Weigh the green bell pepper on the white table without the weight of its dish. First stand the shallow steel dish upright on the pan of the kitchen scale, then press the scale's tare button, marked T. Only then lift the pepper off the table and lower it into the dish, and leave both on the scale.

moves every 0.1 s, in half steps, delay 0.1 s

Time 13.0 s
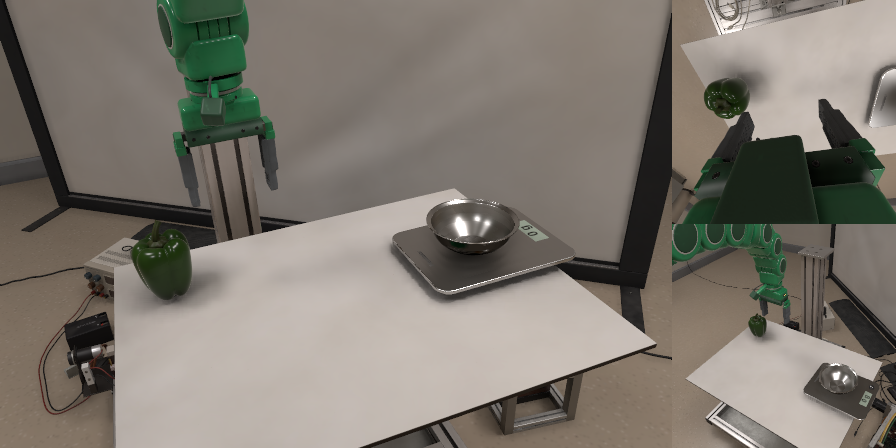C529 R458582421500600500594500533094e489478372

R401488475
R411492480
R437506485
R460522490
R484516497
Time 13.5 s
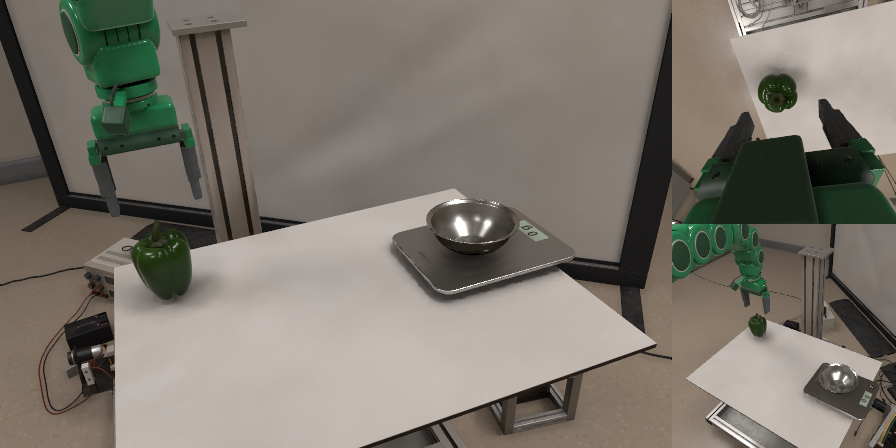C529 R435581415500600500594500533094e474487365

hold
hold
hold
R500526500
R500554502e500556500
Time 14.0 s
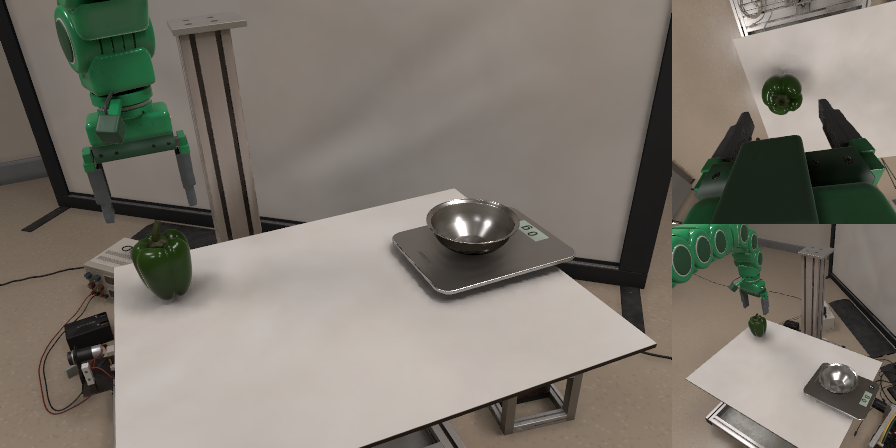C529 R434583415500600500594500533094e473490365

R502574500
R502578500
R502568498e504548508
R502544500500500500474e505518514
R498518498e503496512
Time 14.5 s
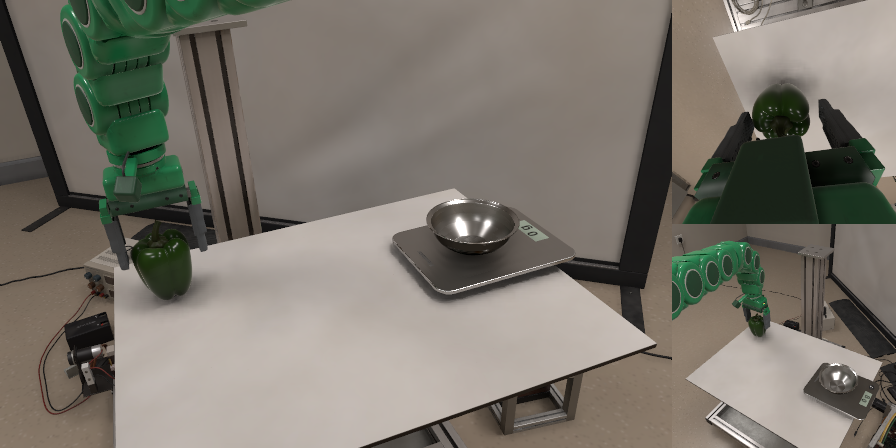C529 R434602415501600500594499533094e473506366

R498504500e504488510
R498500500e504488508
R500502500e504490506
hold
hold
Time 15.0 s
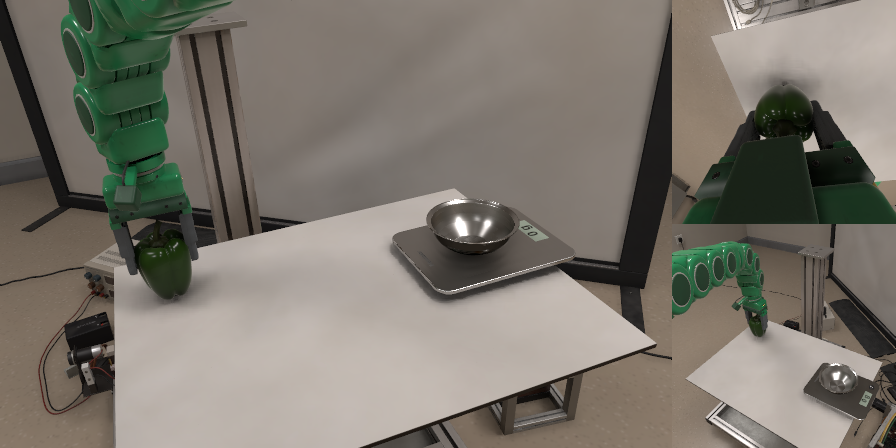C529 R434603414500600500594500533071e474505369

R500502500500500500500
hold
R502490500
R502468502
R510450502
R528444501
R552450507
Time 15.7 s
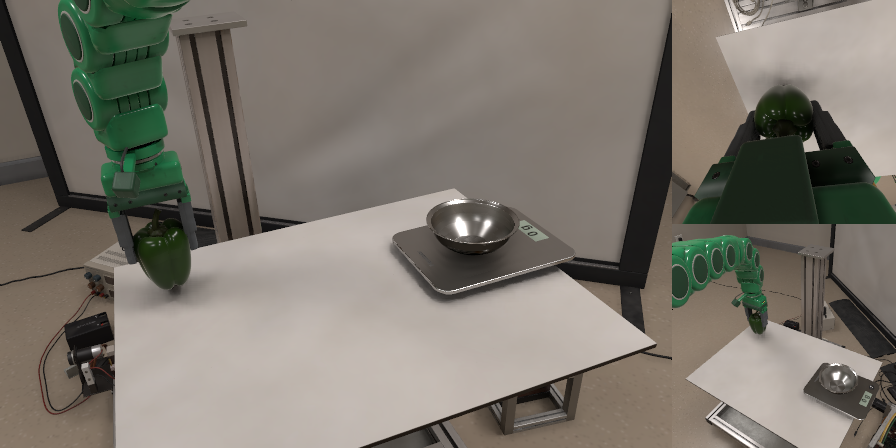C529 R435598414500600500594500533071e474498369

R582468508
R596480509
R604484511
R609488515
R607490513
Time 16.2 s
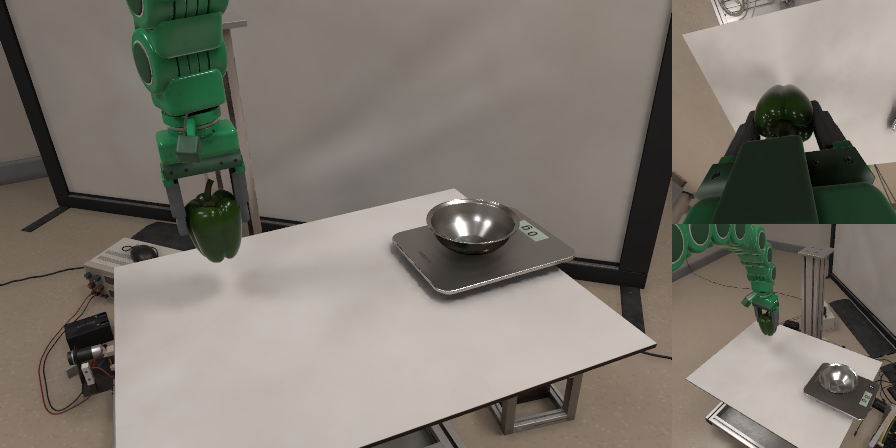C529 R457590416500600501594500533071e487478375

R607494513
R605492517
R603486517
R606482511
R604480511
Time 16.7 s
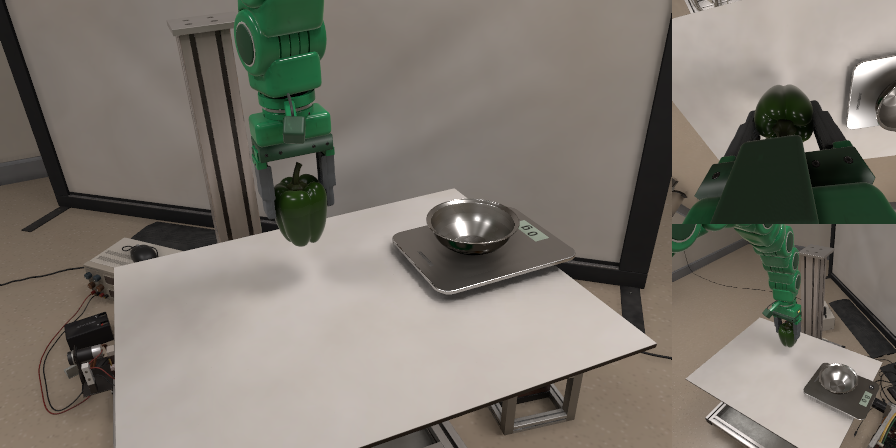C529 R485588420500600500594500533071e508468383

R604480511
R606488507
R608492511
R605494513
R603488517
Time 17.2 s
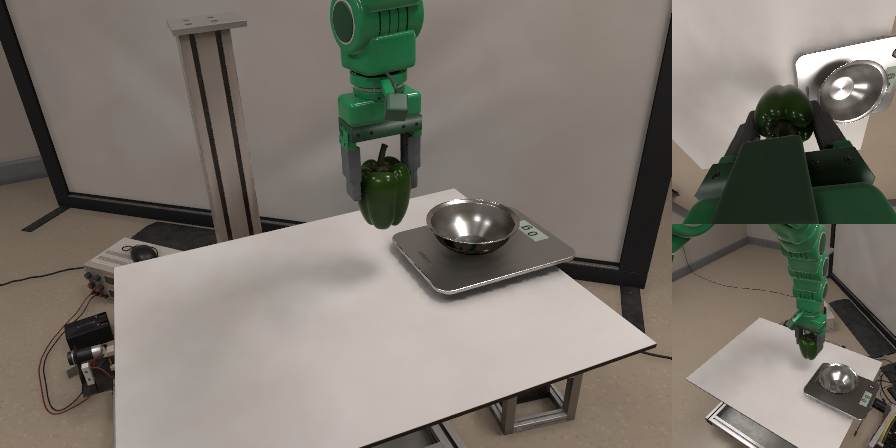C529 R514584422500600500594500533071e532460389

R603488517
R599492513e590496508
R582502508e572504506
R550516502
R524522501
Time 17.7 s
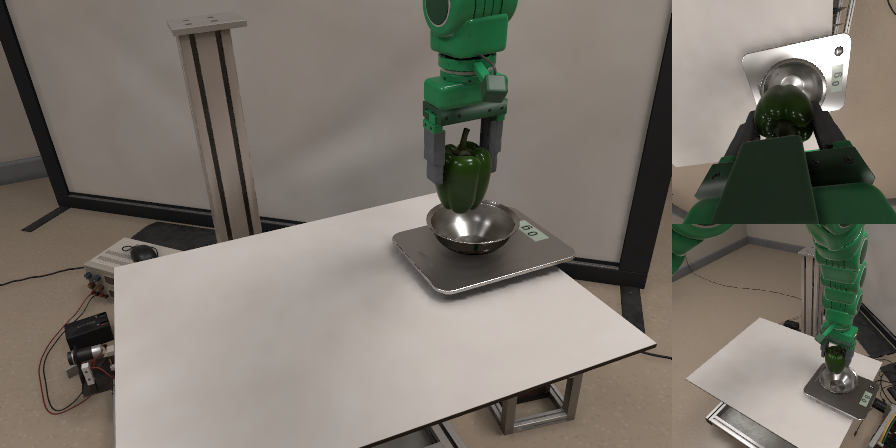C529 R540583426500600500594500533071e555458393

R508512500
hold
hold
hold
R500518498
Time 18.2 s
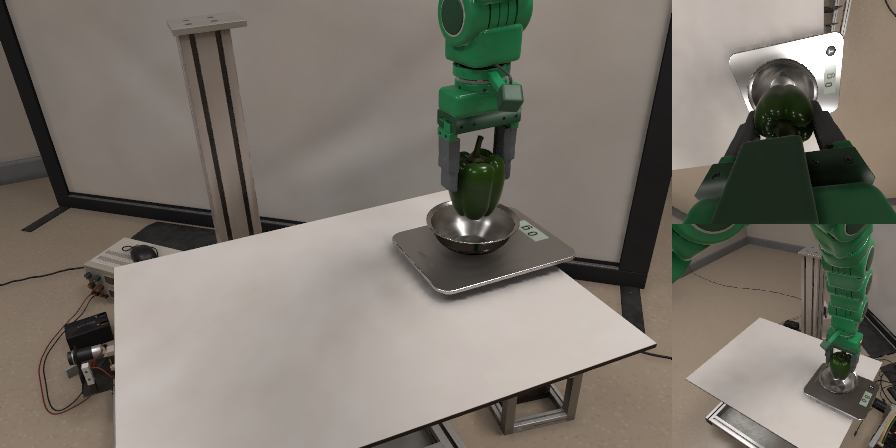C529 R543586427500600500594500533071e557460394

R500536496
R500546496
R498544500
R498534504
R500522504
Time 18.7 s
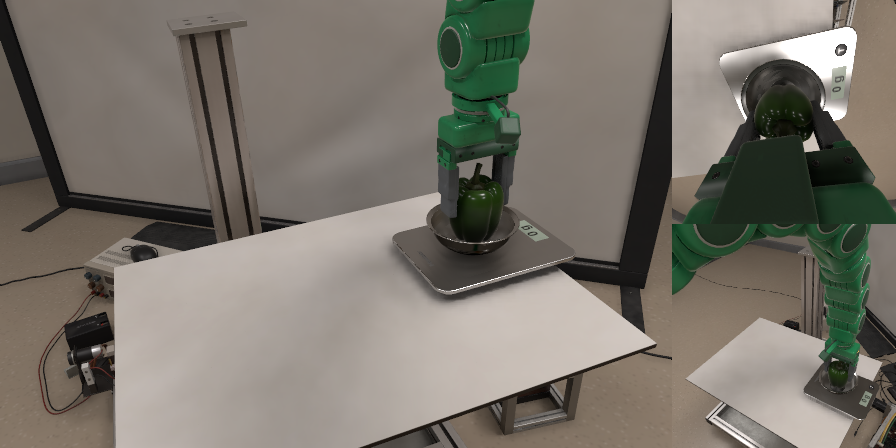C529 R543596426500600499594500533071e555469395

R500510502
hold
hold
R500506502500500500523
hold
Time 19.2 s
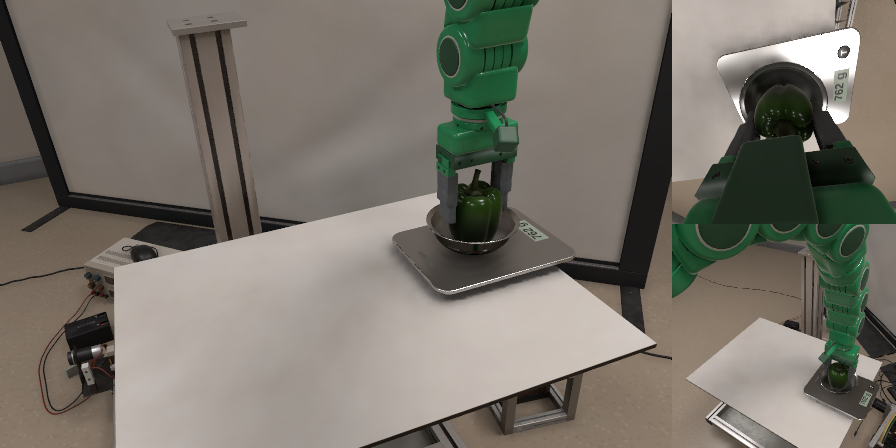C529 R543598426500600500594500533071e554471395

hold
R500500500
hold
hold
R500488500
